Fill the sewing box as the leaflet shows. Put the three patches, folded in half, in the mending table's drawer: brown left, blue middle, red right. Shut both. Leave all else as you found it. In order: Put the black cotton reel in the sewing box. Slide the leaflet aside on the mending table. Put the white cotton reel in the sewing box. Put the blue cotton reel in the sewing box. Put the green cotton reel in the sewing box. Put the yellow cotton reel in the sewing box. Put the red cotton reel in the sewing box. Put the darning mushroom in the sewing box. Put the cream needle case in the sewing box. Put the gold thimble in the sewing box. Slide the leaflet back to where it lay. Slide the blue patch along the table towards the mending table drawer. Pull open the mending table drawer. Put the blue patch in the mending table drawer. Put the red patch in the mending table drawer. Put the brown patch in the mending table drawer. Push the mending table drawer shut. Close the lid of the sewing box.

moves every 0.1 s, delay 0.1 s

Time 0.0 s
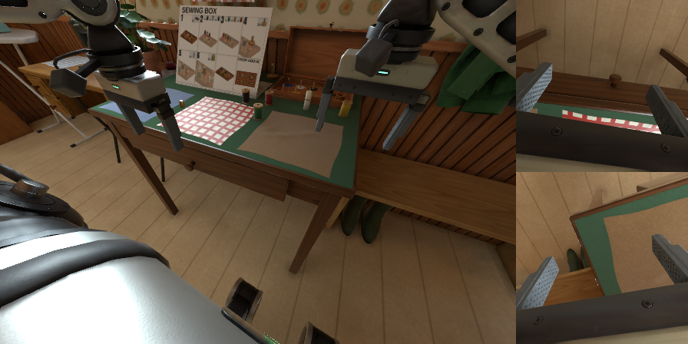C546 R544549319500600500412500547110e588524270 L446556327500600500412500547110e390498281 E529546

hold
R500499500 L500499500
R500495500e500494500 L500495500e500494500
R500489500e500488500 L500489500e500488500
R500483500e500483500 L500484500e500483500
R500479500e500481500 L500479500e500481500
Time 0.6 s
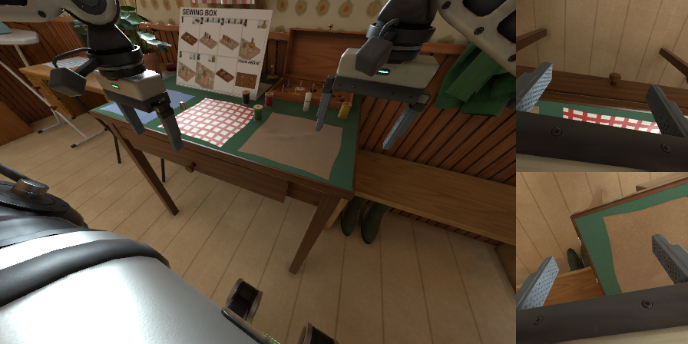C546 R544549319500600500412500547110e588523270 L446556327500600500412500547110e391496281 E529546

R500475500e499477500 L500475500e500479499
R500476500e499478500 L500476500e500479499
R500479500e500480500 L500479500e500480500
R500481500e500480500 L500480500e500480500
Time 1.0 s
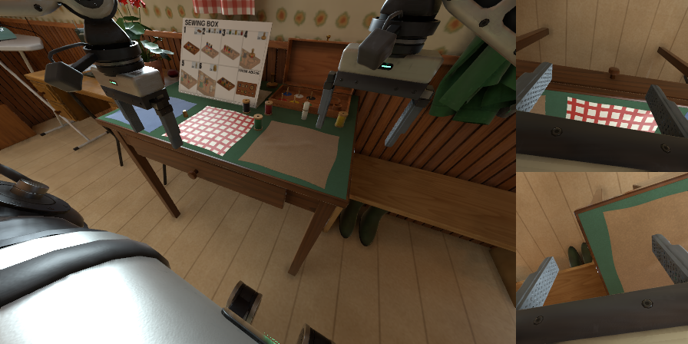C546 R544547319500600500412500547110e587522270 L446554327500600500412500547110e391496281 E529546

R500480500e500480500 L500480500e500480500
R500481500e500481500 L500481500e500480500
R500481500e500480500 L500481500e500480500
R500481500e500480500 L500481500e500481500
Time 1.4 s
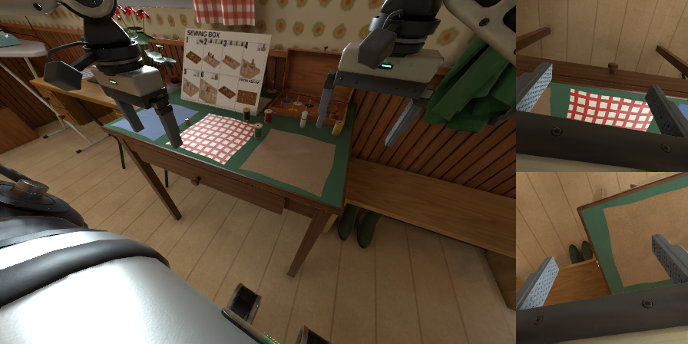C546 R544547319500600500412500547110e587523270 L446554327500600500412500547110e391497281 E529546

R500480500e500480500 L500480500e500481500
R500481500e500481500 L500481500e500481500
R500480500e500481500 L500481500e500481500
R500481500e500482500 L500482500e500481500
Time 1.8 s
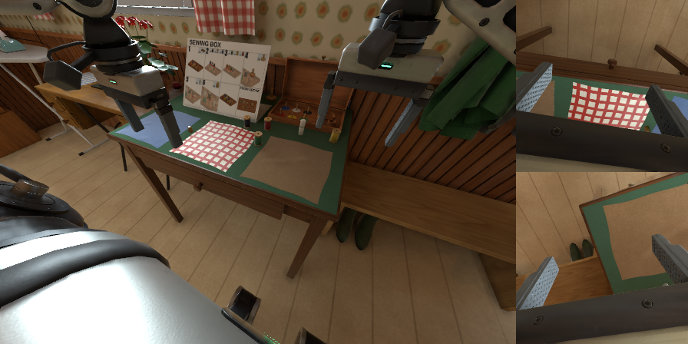C546 R544547319500600500412500547110e587523270 L446554326500600500412500547110e391497281 E529546

R500482500e500481500 L500481500e500481501
R500481500e500480500 L500480500e500480501
R500480500e500480500 L500480500e500479500
R500480500e500480500 L500480500e500479500
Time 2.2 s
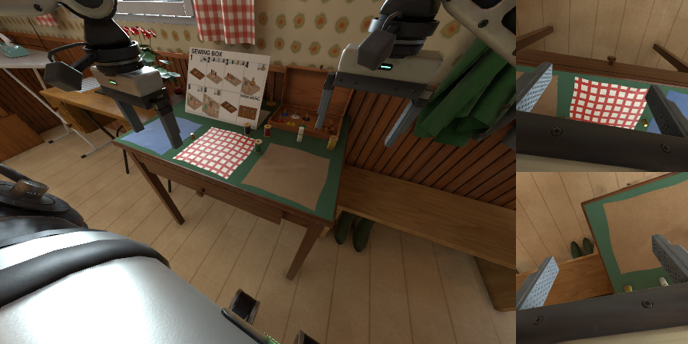C546 R544547319500600500412500547110e587522270 L446555326500600500412500547110e391496281 E529546

R500479500e500479500 L500480500e500479500
R500481500e501480500 L500481500e500480500
R500486500e501483500 L500485500e500482501
R500491500e501489500 L500491500e500487501
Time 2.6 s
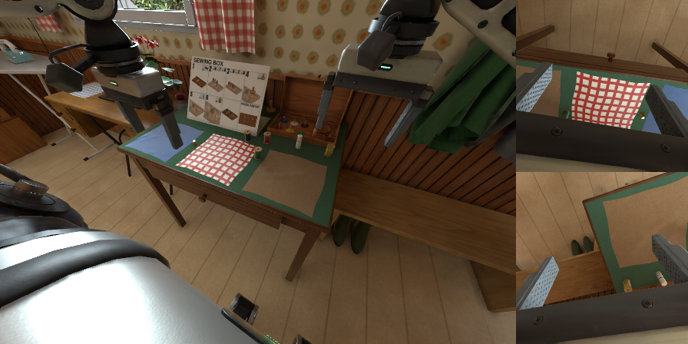C546 R544547319500600500412500547110e587523270 L446555326500600500412500547110e391497281 E529546

hold
hold
L500499500
hold
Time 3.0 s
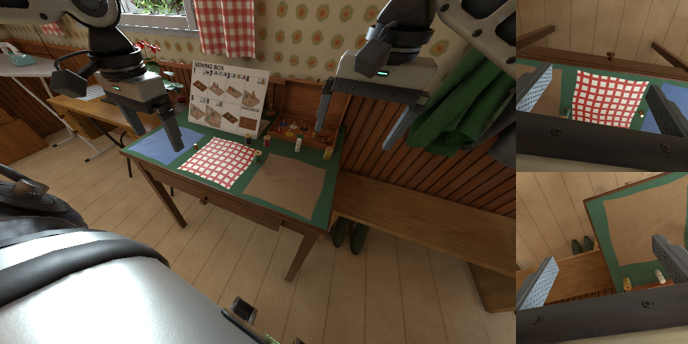C546 R544549319500600500412500547110e588524270 L446557326500600500412500547110e391498281 E529546

hold
E502500
E519498
E548494
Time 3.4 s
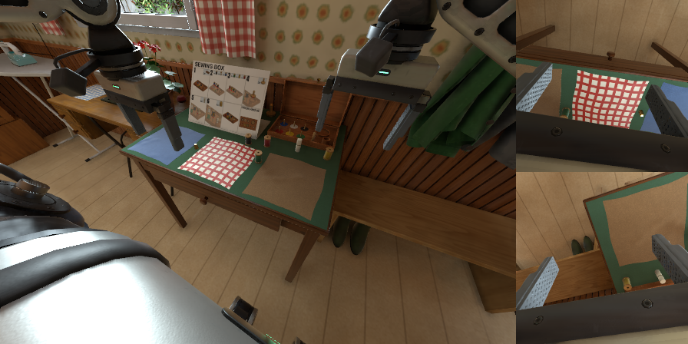C546 R544549319500600500412500548110e588524270 L447556327500600500412500548110e391497282 E529546

E580490
E601488
E603488
E584490
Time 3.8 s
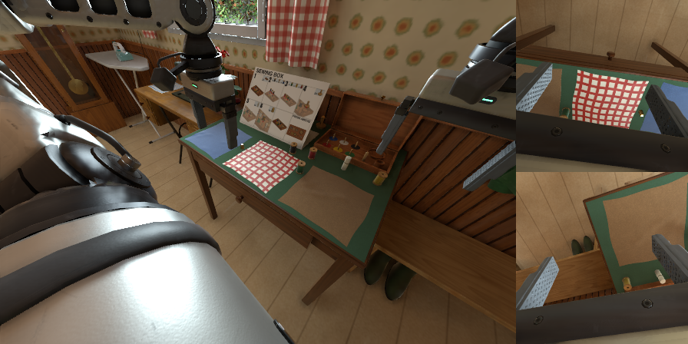C544 R571550299500600500433500574110e596525238 L482557339500600500433500574110e414498314 E548544

E552493
hold
hold
hold
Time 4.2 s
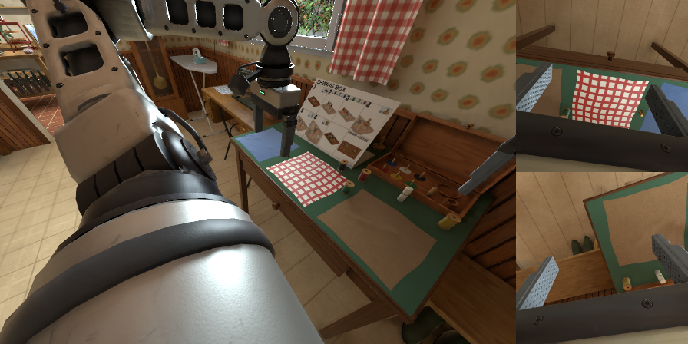C542 R586550280500600500452500588110e596526216 L508558340500600500452500588110e436499332 E562542

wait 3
E497501
E483507
E456517
E424529
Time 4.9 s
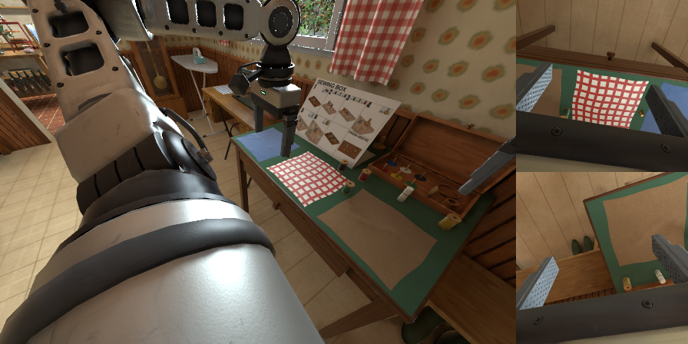C543 R584550283500600500449500586110e596525219 L504557340500600500449500586110e433499330 E560543

E393540
E369548
E355554
E351555
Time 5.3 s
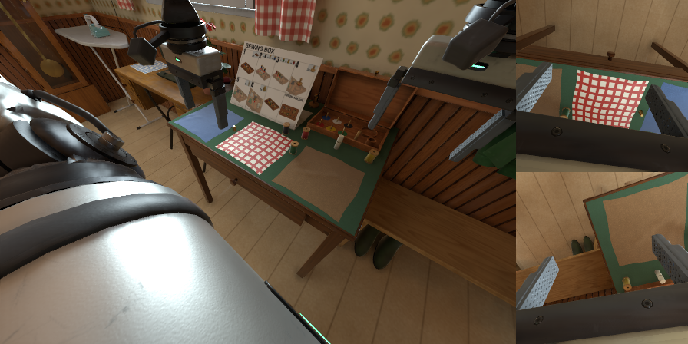C551 R557547312500600500420500561110e593522257 L462554335500600500421500561110e400496299 E538551

E359552
E377545
E405535
E440523
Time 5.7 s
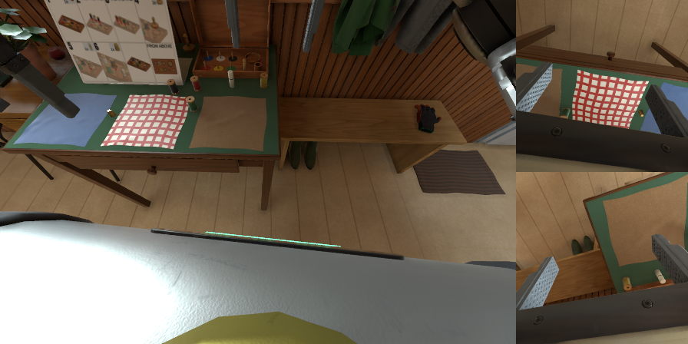C564 R499543333500600500400500503110e560518309 L409550296500600500400500503110e379492231 E502564

hold
hold
hold
hold
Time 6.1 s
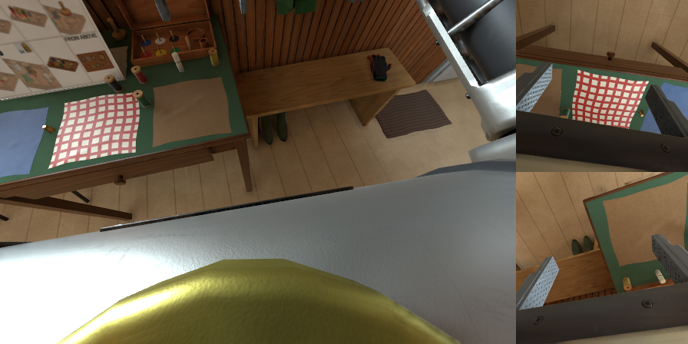C569 R479542332500600500402500483110e544517321 L398549278500600500402500483110e382490207 E490569

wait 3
E501487
E503462
E506433
E507418
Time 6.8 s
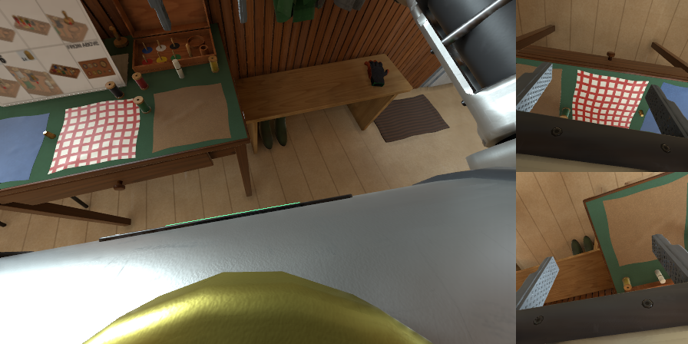C566 R479542331500600500402500483110e544518320 L398550277500600500402500483110e382491206 E490566

E506425
E504451
hold
hold
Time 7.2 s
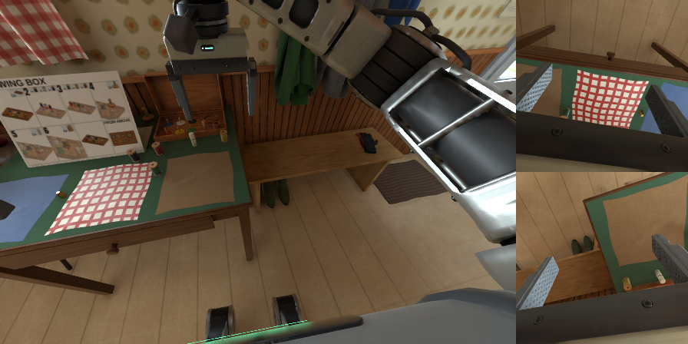C547 R482548327500600500401500485110e546524314 L399556275500600500401500485110e382497205 E492547

hold
hold
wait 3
B500500504
B500500511
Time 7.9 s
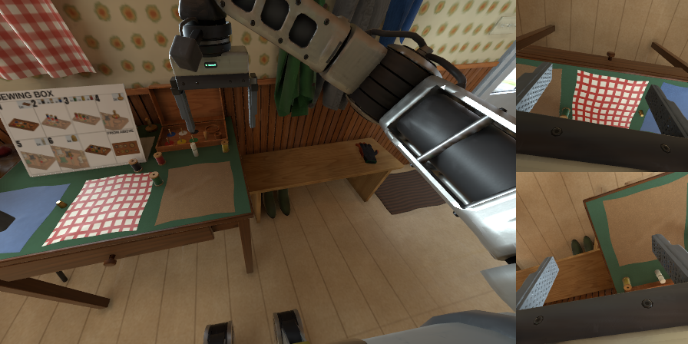C546 R482549327500600500401500485110e546524314 L399556275500600500401500485110e382497205 E492546

B500500519
B500500526
B500500533
R499500500 B500500540
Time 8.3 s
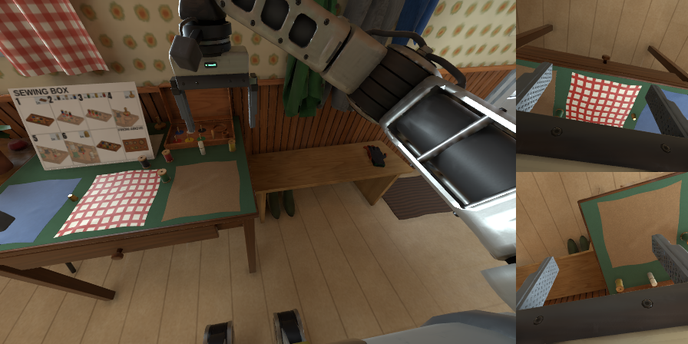C546 R482549327500600500401500485110e545524315 L399556275500600500401500485110e382497203 E492546

L499500499 B500500547
B500500553
B500500558
B500500563
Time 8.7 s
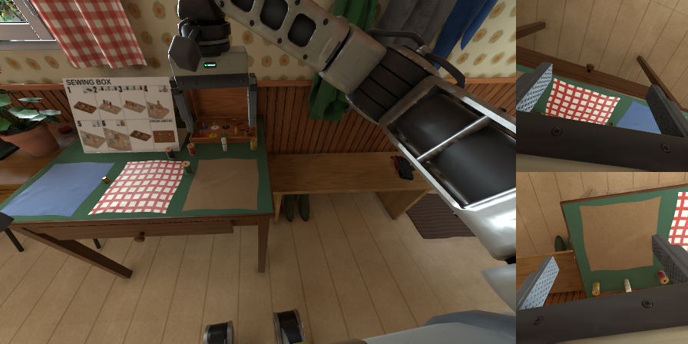C546 R482549327500600500401500485110e546524314 L399556275500600500401500485110e382498204 E492546

B500500567
B500500571
L500500499 B500500575
B500500578
